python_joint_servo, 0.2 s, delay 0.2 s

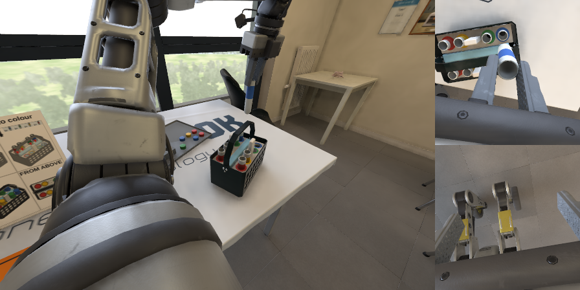R joints 107 49 -70 112 -65 115 -109, 351 -198 1047, 0 0 -100, 0 -100 0, 110. L joints -22 139 24 77 -57 96 100, 437 430 1088, -1 21 -98, 100 5 0, 23. Torso joints 303. Base. Head 58 36. Camera 86 74 1192, 43 69 -59, 85 -53 0
right.servo_j([1.871, 0.854, -1.221, 1.952, -1.138, 2.012, -1.910])
right.gripper.move(0.110)
left.servo_j([-0.388, 2.419, 0.410, 1.342, -1.003, 1.668, 1.745])
left.gripper.move(0.023)
torso.move(0.303)
base.move(0.000, 0.000, 0.000)
head.move(1.012, 0.627)

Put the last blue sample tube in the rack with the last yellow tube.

right.servo_j([1.874, 0.852, -1.220, 1.949, -1.135, 2.014, -1.908])
left.servo_j([-0.540, 2.422, 0.587, 1.402, -1.052, 1.643, 1.948])
left.gripper.move(0.000)
torso.move(0.302)
head.move(1.010, 0.627)
